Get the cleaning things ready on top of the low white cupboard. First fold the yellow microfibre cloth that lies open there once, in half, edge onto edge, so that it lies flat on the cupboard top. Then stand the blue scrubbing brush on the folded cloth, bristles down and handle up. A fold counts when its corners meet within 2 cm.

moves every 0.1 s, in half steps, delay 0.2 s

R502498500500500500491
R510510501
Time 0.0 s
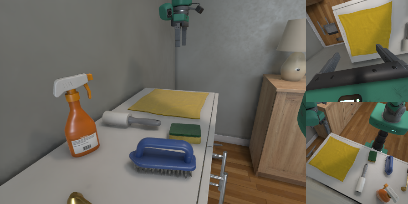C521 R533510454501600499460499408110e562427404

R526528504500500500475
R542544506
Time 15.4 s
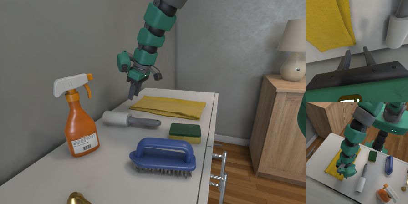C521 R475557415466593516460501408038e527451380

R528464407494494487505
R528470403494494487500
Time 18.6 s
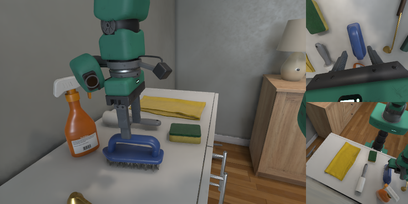C521 R483549334501600500476500403060e520439315

R496524499507498533500
R498528500510498530500
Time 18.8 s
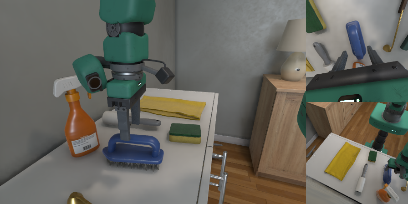C521 R482551334492600501476499403060e521438315

R503536496508498517500
R502540498503500507500
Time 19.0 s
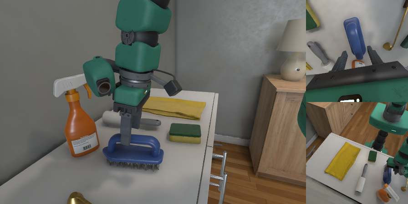C521 R482555335480598503477499403060e524438317

R500526500
hold
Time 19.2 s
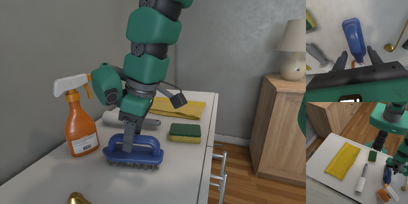C521 R482559334475597505477499403060e524440319

R500498498
hold
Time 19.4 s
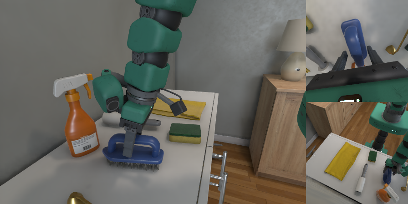C521 R482562334475597505477499403060e522442321

R500498500
hold
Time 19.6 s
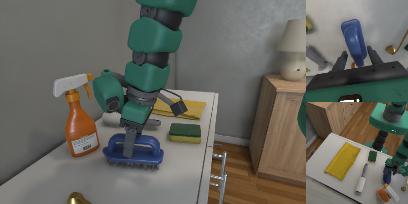C521 R482562334475597505477500403060e522442320

R500498500502500500460
R500498500502500500460
R502498500500500500460
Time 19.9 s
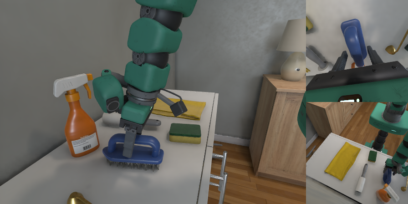C521 R482562334475597506477500403060e522443320

R502496500500500500462
hold
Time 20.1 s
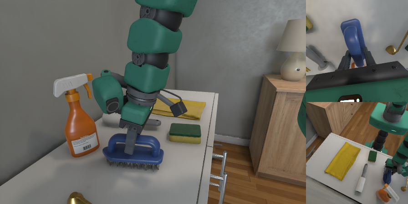C521 R482562334475597506477500403025e522443320

hold
hold
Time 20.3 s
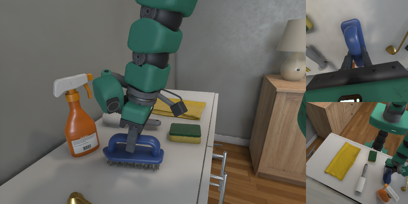C521 R482562334475597506477500403025e522443320

hold
R500486500
R500466500
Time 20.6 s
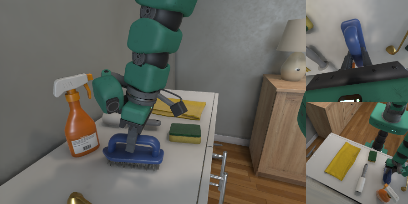C521 R482562334475597506477500403025e522443320

R505444509
R511428524
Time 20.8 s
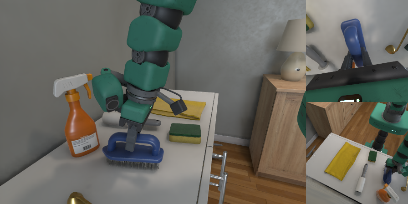C521 R482560334475597506477500403025e523442319

R517428547498504500500
R526442572500508500500
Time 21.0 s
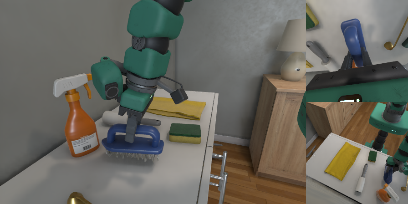C521 R483553336475597506477500403025e526438318

R534458590500508498500
R536472598500508498500
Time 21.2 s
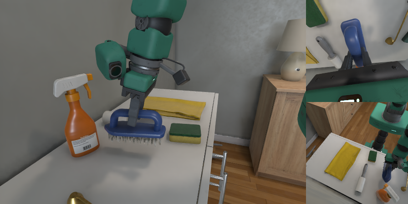C521 R485546342474596506475500403025e530432321

R537484604500510500500
R540490603502510500500e521496568
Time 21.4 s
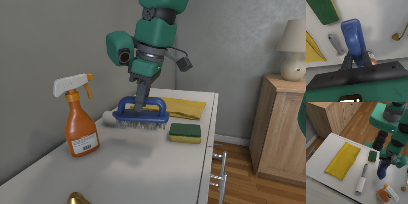C521 R488542352475597507472499404025e534429327

R540494603502510498500
R538498602502510498500
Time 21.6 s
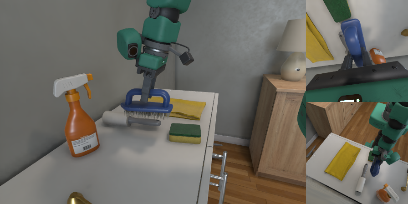C521 R492541364475597507469499405025e537427337

R538504602502510498500
R540506601500510500500
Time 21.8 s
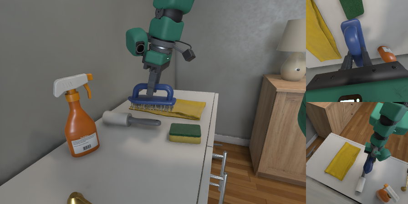C521 R496540375475597509465500406025e539427344

R540510601500510500500
R540514601502508500500
